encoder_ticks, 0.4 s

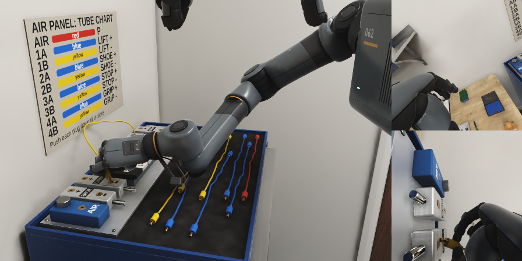R joints 44 38 -71 87 -23 -61 53, 690 -123 60, 59 -53 -61, 79 51 33, 0, tips 16 34 107, 25 56 110, 6 45 63, -14 43 57. L joints 71 128 -44 114 -63 73 -164, 421 331 441, 0 0 -100, -100 0 0, 96, tips 17 13 122, 29 -106 123, 6 -107 125, -18 -107 121. Torso joints 796. Base. Camera 460 652 453, 1 -94 -35, -100 -1 0
2550,2485,1235,3034,1783,1351,2652,0,16,34,107,25,56,110,6,45,63,-14,43,57,2859,3504,1543,3343,1327,2876,177,96,17,13,122,29,-106,123,6,-107,125,-18,-107,121,796,0,0,2048

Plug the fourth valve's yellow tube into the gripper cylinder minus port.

2546,2481,1234,3042,1779,1340,2651,0,19,43,103,24,46,104,6,45,64,-13,43,57,2859,3504,1543,3343,1327,2876,178,96,17,13,122,29,-106,123,6,-107,125,-18,-107,121,796,0,0,2048
